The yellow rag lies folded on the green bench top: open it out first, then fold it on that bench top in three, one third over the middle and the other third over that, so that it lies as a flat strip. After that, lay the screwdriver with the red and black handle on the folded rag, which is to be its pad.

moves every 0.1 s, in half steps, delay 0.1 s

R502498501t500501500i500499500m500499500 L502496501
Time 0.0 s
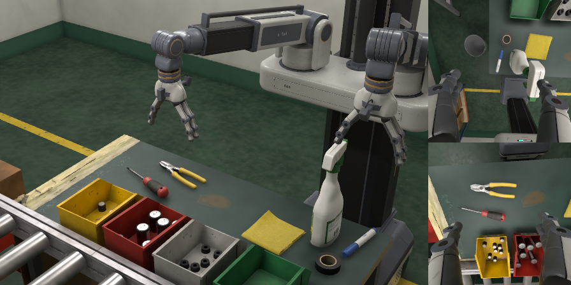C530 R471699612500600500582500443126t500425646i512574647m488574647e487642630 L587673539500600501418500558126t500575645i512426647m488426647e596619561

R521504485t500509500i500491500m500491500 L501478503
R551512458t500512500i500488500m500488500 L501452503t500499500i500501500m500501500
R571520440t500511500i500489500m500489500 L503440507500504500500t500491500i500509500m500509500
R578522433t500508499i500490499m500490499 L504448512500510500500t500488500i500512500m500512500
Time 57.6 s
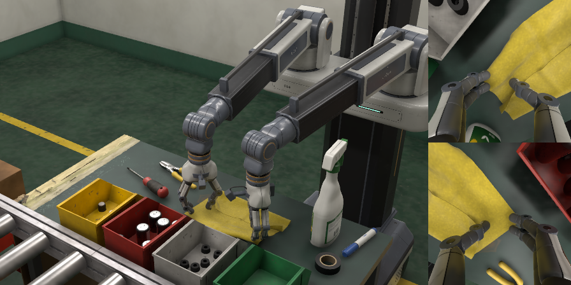C530 R490743579499600500402499483032t500475645i512524647m488524647e503678601 L527743554500600498482502598032t500525645i512476647m488476647e544678573

R502516501 L499514502
R502510501 L501510503
L502508501
Rt500500501
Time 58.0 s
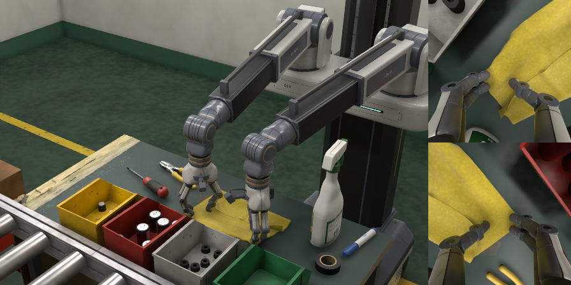C530 R490744579498600499402498483032t500475645i512524646m488524646e503680601 L527745554500600498482502598032t500524645i512476647m488476647e544680573

Lm500501500
Rt500503499i500497499m500497499 Lt500501501
R502508501t500507499i500494499m500494499 L502506501
R502506501t500508498i500493499m500493499 L502504501t500497501i500504500m500504500
Ri500494499 Lt500496500i500505500m500505500
R499504502t500506498i500495499m500495499 Lt500495500i500505500
Rt500505499i500495499m500496499 Lt500495500i500505500m500505500
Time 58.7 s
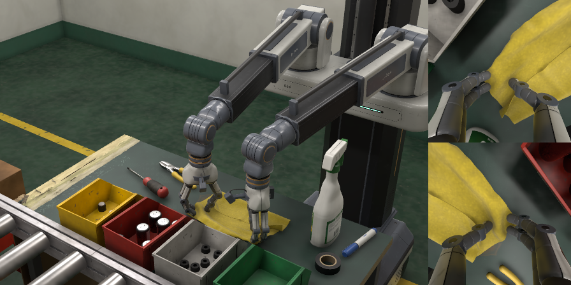C530 R491744579499600499402498483021t500481644i512519645m488519645e503680601 L527745555500600498482502598029t500523646i512478647m488478647e544680573

Lt500499500i500505500m500505500
R502502501t500503500i500497500m500497500 Lt500501500i500505500m500505500
Rt500503500i500497500m500497500 Li500505500m500505500
Li500505500m500505500
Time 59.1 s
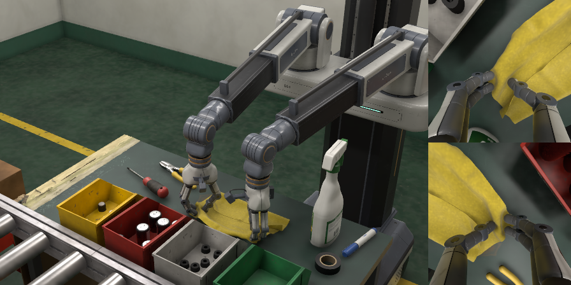C530 R490745579498600499402498483012t500485643i512514645m488515645e503680601 L527745554500600498482502598022t500523645i512484647m488484647e544680573

Rt500503500i500497500m500497500 Li500505500m500505500
Rt500503500i500497500m500497500 L502504501i500505500m500505500
Rt500503499 Li500505500m500505500
Rt500504499i500497500m500497500 Li500505500m500505500
Li500506500m500505500
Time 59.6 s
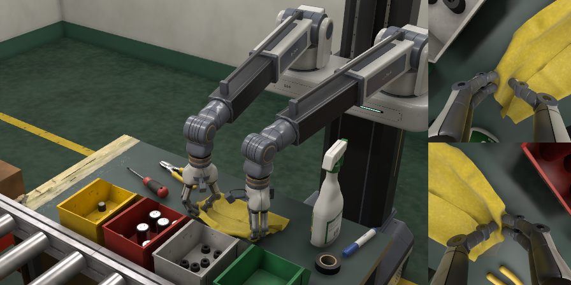C530 R491745579499600499402499483007t500487643i512511645m488511645e503680601 L527745554500600498482502598017t500523645i512490647m488490647e544680573

Ri500498500 Li500506500m500505500
Rt500503500i500498500m500498500 Li500506500m500505500
Ri500498500m500498500 Li500506500m500505500
Ri500498500m500498500 Li500505500m500505500
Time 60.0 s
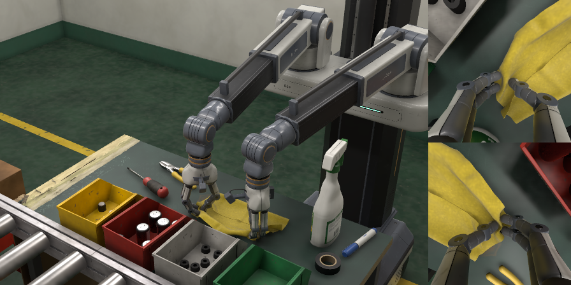C530 R490745579498600499402498483003t500490643i512509644m488510644e503680601 L527745554500600498482502598012t500524646i512495647m488495647e544680573

Rt500503499i500498500m500498500 Lt500497499i500502499m500501499
Rt500503499i500498500m500498500 Lt500493498i500504498m500503498
Ri500498500m500498500 Lt500490497i500506497m500505497
Rm500498500 Lt500490498
Rt500503500i500498500m500498500
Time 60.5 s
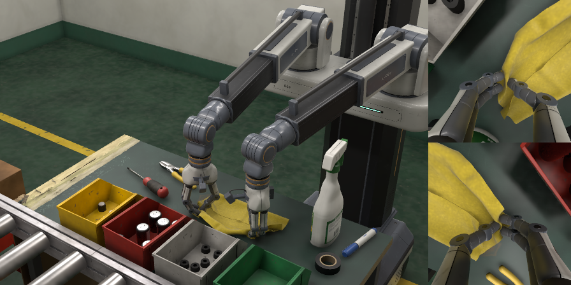C530 R490745579498600499402498483000t500492643i512507644m488508644e503680601 L527745554500600498482502598003t500520644i512500645m488499645e544680573

Lt500495499m500503499
Ri500498500m500498500 Li500503498
Rt500503499i500498500m500497500
R501498503i500497500 L503498499t500495498m500503499
R502480504t500503499i500497499 L503480502i500504499
